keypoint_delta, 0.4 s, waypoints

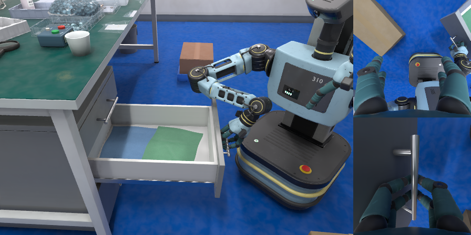R 195 699 747, -49 87 2, 87 49 -4, 0, tips 18 -1 127, 19 7 131, -19 7 131, -19 -1 127. L 403 360 494, 0 100 0, -67 0 74, 112, tips 19 66 131, 19 -66 131, -19 -66 131, -19 66 131. Camera 1059, 0 60 80, 100 0 0

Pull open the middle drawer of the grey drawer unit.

R501500501478487500520511498t500476503i500517500m500518500r500478503 L500500500501500500501500500
